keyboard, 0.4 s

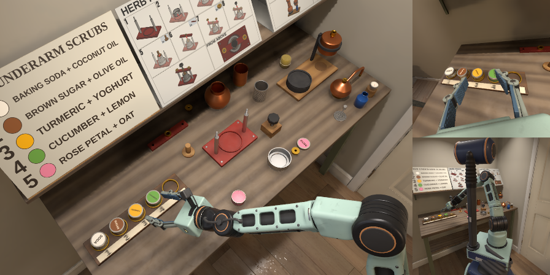R -146 1045 398, -72 58 38, 46 0 89, 77. Base. Camera 1174, 0 85 53, 100 0 0

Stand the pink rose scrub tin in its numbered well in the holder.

> d95 f12 w20 e12
